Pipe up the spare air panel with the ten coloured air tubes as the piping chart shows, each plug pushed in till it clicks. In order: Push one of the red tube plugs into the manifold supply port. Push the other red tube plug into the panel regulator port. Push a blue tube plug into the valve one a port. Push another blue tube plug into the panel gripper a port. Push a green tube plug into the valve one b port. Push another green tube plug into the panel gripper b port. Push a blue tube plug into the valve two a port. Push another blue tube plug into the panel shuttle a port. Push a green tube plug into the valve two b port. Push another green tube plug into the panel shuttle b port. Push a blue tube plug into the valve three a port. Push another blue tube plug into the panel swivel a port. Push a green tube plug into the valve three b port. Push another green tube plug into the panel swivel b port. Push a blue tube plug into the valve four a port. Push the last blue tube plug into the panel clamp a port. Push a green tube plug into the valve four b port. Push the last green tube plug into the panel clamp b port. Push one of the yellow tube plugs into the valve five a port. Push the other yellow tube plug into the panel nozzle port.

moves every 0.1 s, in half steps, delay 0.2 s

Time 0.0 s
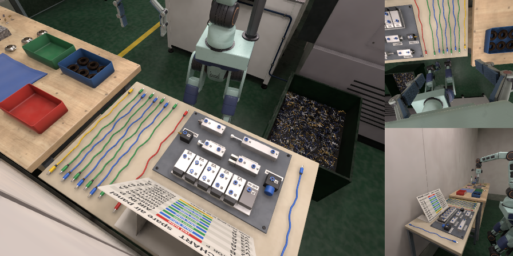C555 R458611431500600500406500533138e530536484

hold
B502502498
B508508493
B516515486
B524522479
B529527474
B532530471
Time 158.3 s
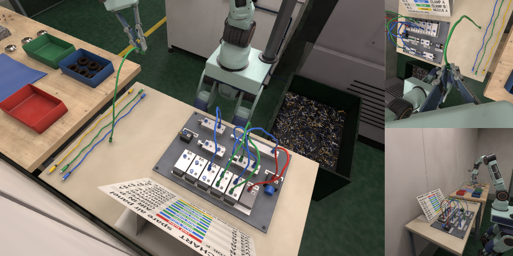C555 R465617409528592471404526492011e532540434

R588544462484482501500
R580550451482480502500
R568552440482480502500
R550556428481482501500
R533560417481482501500e491510436
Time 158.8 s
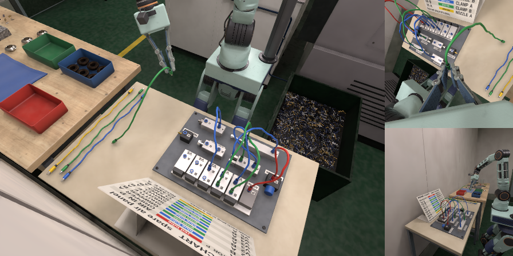C555 R487631396532587462407522471011e542536450

R515560411482484502500e482520406
R500562403483484504500
R490560403483486504500
R488558407482486502500
R489556409482486502500
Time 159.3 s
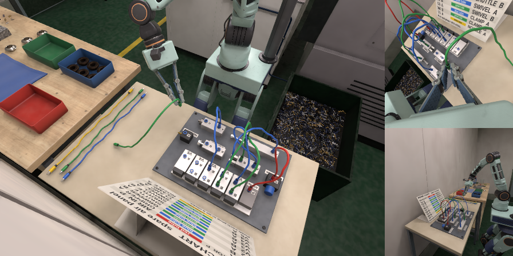C555 R490645374537582456412516456011e536542427

R493554408483488504500e468546427
R507550406483486504500e477544434
R524544407482486502500e486540447
R548534414482486502500
R567526424485488503500
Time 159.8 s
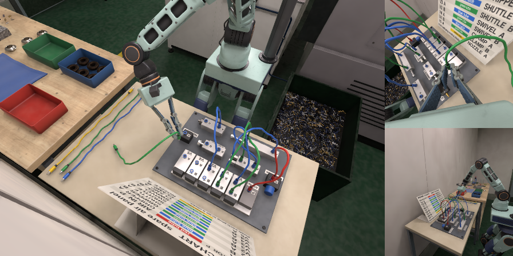C555 R491659349543575450419507442011e529554408

R573524436489492502500
R570526443491494501500
R556530448494496502500e521516474
R542534455
R523534470
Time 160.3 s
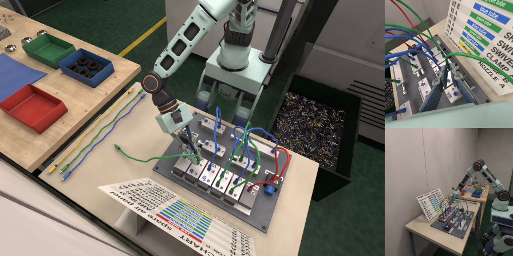C555 R509667331546571447424500435011e533557402

R508526487
R501514497
R500504500
hold
hold
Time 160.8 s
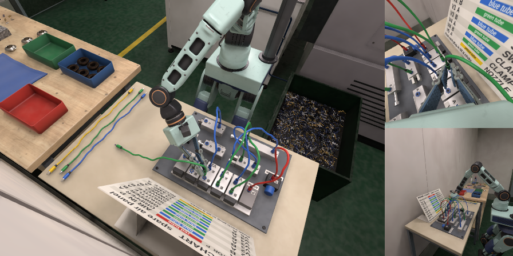C555 R512673327546571446424500435011e534561398

hold
hold
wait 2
R499508503497500495500
R499516503493500493500
R499522503494500494500
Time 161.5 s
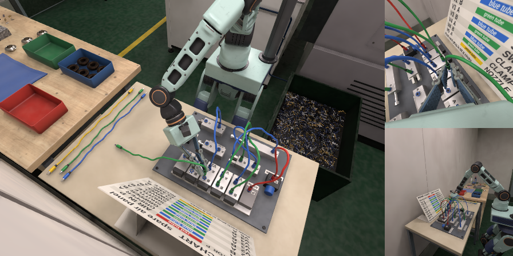C555 R512673327546570446424500435011e533561398

R501522502
R500522500
R499524503
R501530504
R501530504
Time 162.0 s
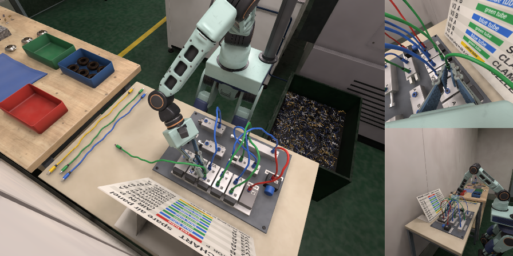C555 R512678327549566443424500435011e529565395

R501530504
R501522504
R501510504
R501500504
R501498504
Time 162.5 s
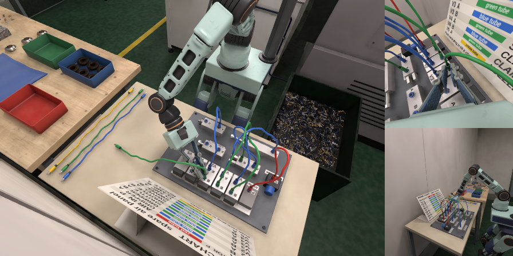C555 R512680327549565442424499435011e528566395

hold
hold
R501498504502500499514
R501498504502500499511
hold
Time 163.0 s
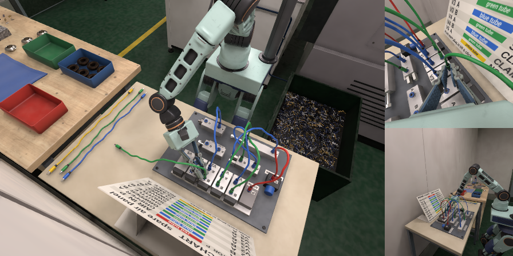C555 R513680327548567443424500435013e529565395

hold
hold
hold
R487480516
R471460532501498502500e503476522
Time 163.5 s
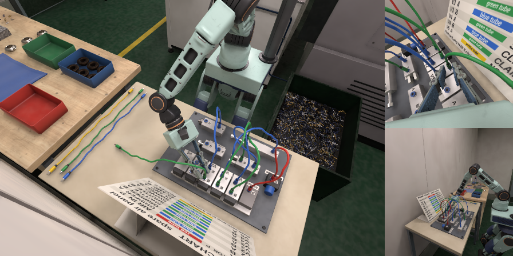C555 R513679328548567444424501435022e529565395

R455450540507496510500
R445456540516494520500
R441466535522492526500
R442476529523492528500
R443480526523492528500e529492500
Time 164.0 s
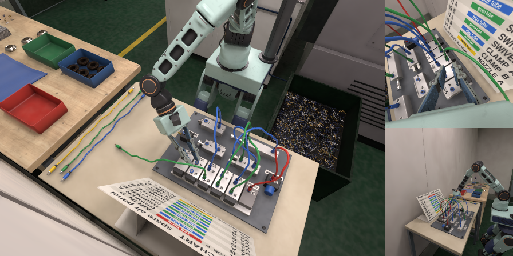C555 R500669338541578453427498432022e533557402

R439482527525492529500
R440486529525492529500
R438490530526492531500
R439492527526490531500
R437494525525490529500e522516478
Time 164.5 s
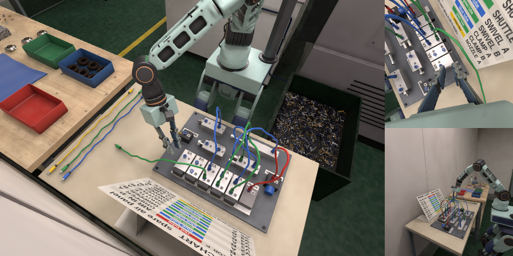C555 R484665346520595475433495426022e539556401

R434496528525492529500e521520474
R439498527522492529500e519520475
R449500525518494524500e517518479
R459502521515496519500
R476502511509498510500
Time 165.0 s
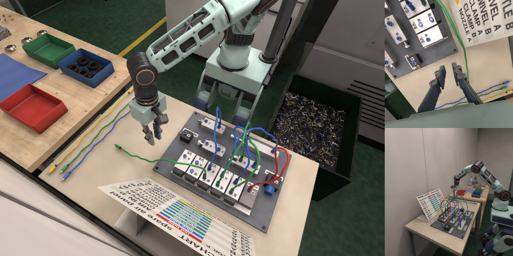C555 R468664353497600496440495420022e543561395

R492502503503498505500
R500500500
hold
hold
hold
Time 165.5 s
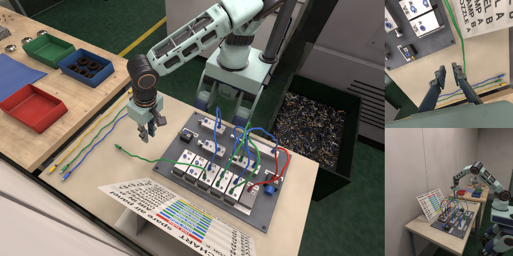C555 R465664354492600499442495419022e544562394

R479510502507500507500
R457520505514500514500
R440530504519500521500
R431534508521500524500
R423538511522500526500e496576447
R419542512523500528500
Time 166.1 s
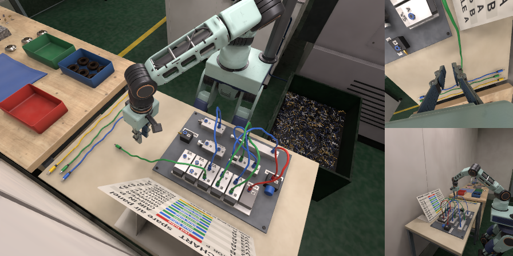C555 R453670356478597513442498418022e543572386

R425544510521500527500
R433544511517500522500
R453546510512500514500
R474542508
R491526504
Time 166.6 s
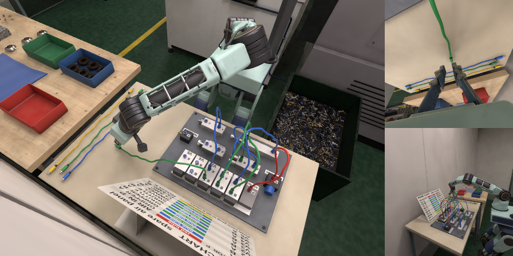C555 R434682359460587529442501419022e539592376

hold
hold
R500500500
R498504501
R493518500497502499500
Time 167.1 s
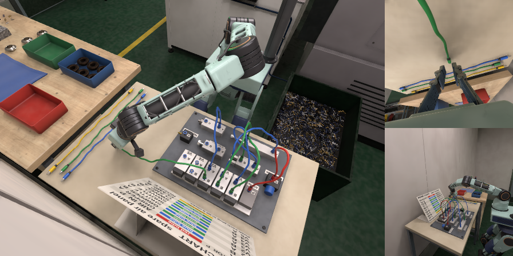C555 R433685360459587529442501418022e538594375

R489532498496506498500
R488536501e481528493
R492532506
R498518504
R498506501
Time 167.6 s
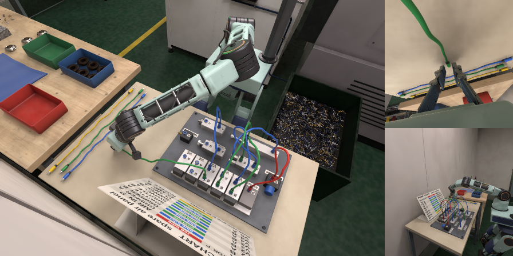C555 R431691360461587529440500420022e534599374

hold
R500500500500500500478
hold
hold
hold
